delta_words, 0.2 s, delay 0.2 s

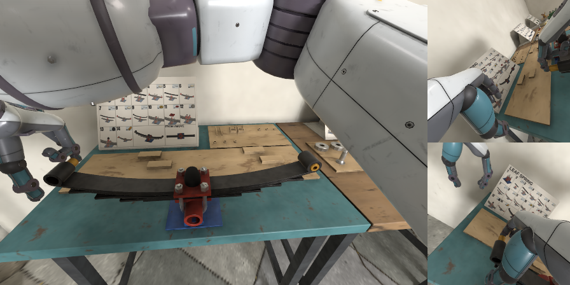R -338 237 273, 0 100 0, -5 0 100, 62, tips 22 1 153, 22 115 154, 9 54 93. L -529 203 404, 19 97 18, -69 26 -68, 57, tips 21 -19 153, 30 -97 155, 6 -96 155. Base. Head -4 31. Camera 389, 0 52 86, 100 0 0

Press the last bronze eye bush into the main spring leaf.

R near 4 close 1t500500500i500500500m500500500 L right 0 close 1t500500500i500500500m500500500 B500500500
